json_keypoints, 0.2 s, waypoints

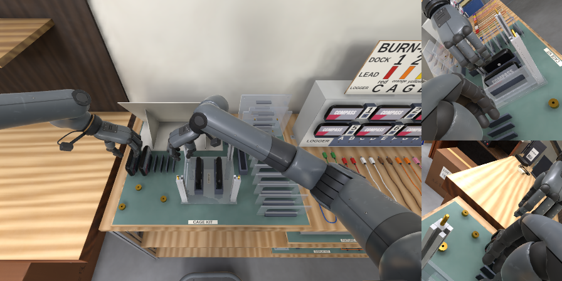R 508 92 206, -1 2 -100, -10 100 2, 18, tips 17 30 124, 25 64 125, 6 64 124, -14 64 121. L 516 285 212, -1 0 -100, -16 99 0, 33, tips 16 -22 124, 26 -72 125, 6 -71 125, -15 -72 121. Base. Head -1 52. Camera 126 0 772, 62 -1 -78, -1 -100 0
{"right": {"points": [509.1, 89.4, 325.7, 510.3, 72.9, 205.3, 506.6, 110.9, 206.1], "thumb": [17.0, 29.8, 123.8], "index": [25.1, 64.5, 125.0], "middle": [5.6, 64.3, 124.5], "ring": [-14.1, 64.4, 120.9]}, "left": {"points": [517.0, 285.3, 332.3, 511.3, 311.5, 212.4, 519.8, 259.0, 212.3], "thumb": [16.5, -21.9, 123.9], "index": [25.8, -71.9, 124.6], "middle": [5.6, -71.3, 124.8], "ring": [-14.8, -72.2, 121.4]}, "base": [0.0, 0.0, 0.000], "head": [-0.011, 0.900]}

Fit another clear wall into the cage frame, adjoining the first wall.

{"right": {"points": [518.7, 58.5, 362.5, 517.5, 41.8, 242.1, 519.1, 80.1, 242.9], "thumb": [17.0, 29.9, 123.8], "index": [24.8, 64.3, 124.9], "middle": [5.6, 64.4, 124.4], "ring": [-14.4, 64.5, 120.8]}, "left": {"points": [516.9, 285.0, 332.5, 511.2, 311.5, 212.5, 519.9, 258.7, 212.4], "thumb": [16.4, -22.0, 123.9], "index": [26.1, -71.9, 124.6], "middle": [5.6, -71.9, 124.8], "ring": [-15.1, -72.2, 121.4]}}
